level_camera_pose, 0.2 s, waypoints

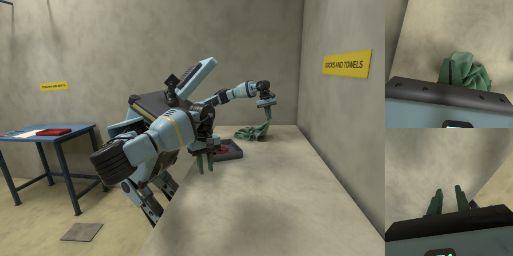R 18 345 636, 0 100 0, -91 0 -41, 28. L 471 324 1216, 14 97 -19, -99 14 3, 3. Base. Camera 1326, -3 28 96, 100 9 0
R505586409500600500409500459028 L618581554514597481401514503003 B500500500

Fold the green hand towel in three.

L613553549528591469405521475000
